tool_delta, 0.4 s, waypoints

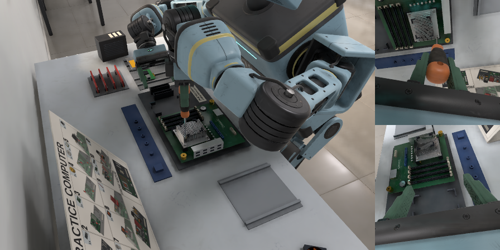R -106 601 904, 33 57 -75, -92 0 -40, 90. L -17 508 681, 0 100 0, 4 0 -100, 31. Base. Camera 732, -1 66 75, 100 2 0

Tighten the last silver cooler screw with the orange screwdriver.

R500500500 L499499504500500500469 B500500500
